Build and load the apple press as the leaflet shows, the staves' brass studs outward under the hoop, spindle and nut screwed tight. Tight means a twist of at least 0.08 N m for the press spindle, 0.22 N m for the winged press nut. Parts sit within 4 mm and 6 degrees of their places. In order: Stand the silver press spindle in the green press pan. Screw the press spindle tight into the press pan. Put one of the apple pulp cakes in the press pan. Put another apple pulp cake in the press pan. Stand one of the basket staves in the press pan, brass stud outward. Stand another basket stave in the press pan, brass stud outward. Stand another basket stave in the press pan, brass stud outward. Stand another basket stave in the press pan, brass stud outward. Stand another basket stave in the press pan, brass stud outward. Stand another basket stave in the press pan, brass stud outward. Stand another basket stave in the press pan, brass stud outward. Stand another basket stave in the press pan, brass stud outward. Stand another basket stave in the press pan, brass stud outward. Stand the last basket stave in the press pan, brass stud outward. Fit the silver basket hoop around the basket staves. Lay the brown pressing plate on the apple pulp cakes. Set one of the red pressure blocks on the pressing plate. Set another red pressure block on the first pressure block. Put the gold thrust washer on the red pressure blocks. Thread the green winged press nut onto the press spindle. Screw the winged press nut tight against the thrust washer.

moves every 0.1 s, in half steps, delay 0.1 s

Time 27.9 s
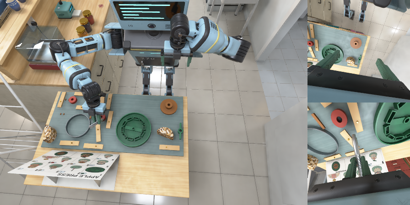C562 R418724332489584447599502484015e366670415 L516667389499600500600501493110e584649393

R620492479467502505500e564482440
R618496485464502505500e571486439
R615500491461502505500e577492439
R605508503459504505500e581502441
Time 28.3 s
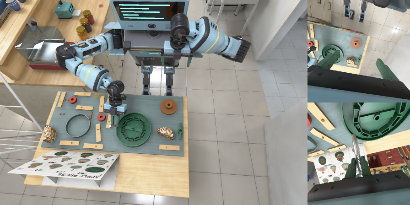C562 R441723329485569429598502482015e382667401 L516666389499600500600501493110e584649393

R588518515459504505500e580516445
R560520522464502502500e563520460
R533516522473502503500
R512512516486500502500
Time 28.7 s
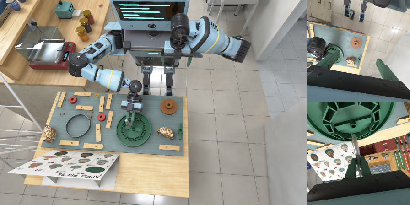C562 R455727333482548414598500479015e395670392 L516667389499600500600501493110e584649393

R505504509493500501500
hold
hold
hold
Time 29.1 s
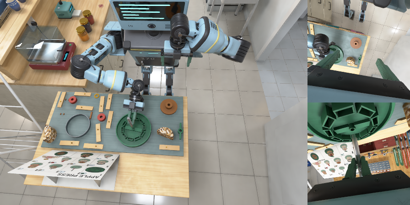C562 R456728334481545413598500479015e396671391 L516667389499600500600501493110e584649393

R500500500
R500506500
R501510501
R500510503
R500508503501500499500
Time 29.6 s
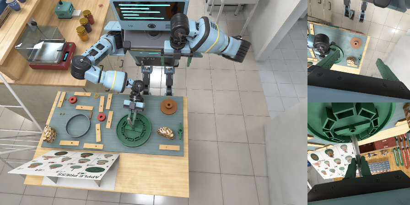C562 R456730334481545413598500479015e397672390 L516667389499600500600501493110e584649393

R499510501
R500510500500500500500
R500510500
R501510501
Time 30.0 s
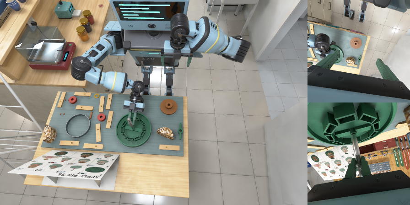C562 R455732334482546413598500479015e396674390 L516667389499600500600501493110e584649393

R501510501
R500506500
R500506500
hold
